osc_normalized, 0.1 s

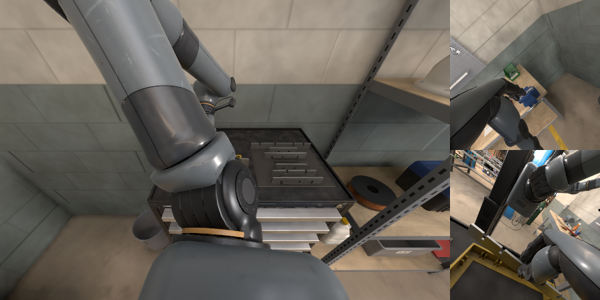R 146 -461 103, -4 15 -99, 4 99 15, 0, tips 16 39 123, 24 54 125, 6 53 124, -14 42 56. L 499 -41 337, 0 0 -100, -100 0 0, 96, tips 17 13 122, 29 -106 123, 6 -107 125, -18 -107 121. Head -85 39. Camera 59 -85 437, 7 -77 -63, -100 -9 0

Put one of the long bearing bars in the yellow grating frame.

[0.027, 0.010, -0.035, -0.002, -0.022, 0.077, 0.99, 0.000, 0.000, 0.000, 0.000, 0.000, 0.000, 0.000, 0.000, 0.000, 0.000, 0.000, 0.000, 0.000, 0.000, 0.000, 0.000, 0.000, 0.000, -1.00, 0.000, 0.000, 0.000, 0.000, 0.000, 0.000, 0.000, 0.000, 0.000, 0.000, 0.000, 0.000, 0.000, 0.000]
